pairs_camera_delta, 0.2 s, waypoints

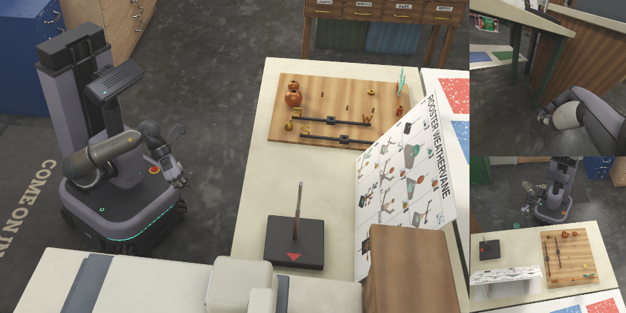R -146 86 1587, 47 59 65, 17 66 -73, 0, tips 12 34 104, 14 42 105, 5 38 53, -8 36 47. Base. Camera 1799, -1 -74 -67

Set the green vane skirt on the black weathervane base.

position x=-9 y=+11 z=+7 rotation rx=+0.0 ry=-1.4 rz=-1.1 thumb thumb_x=+1 thumb_y=+8 thumb_z=-3 index index_x=+1 index_y=-7 index_z=-3 middle middle_x=+0 middle_y=+0 middle_z=+0 ring ring_x=+0 ring_y=-1 ring_z=+1 | base forward=+0 left=+0 turn_left=+0.0
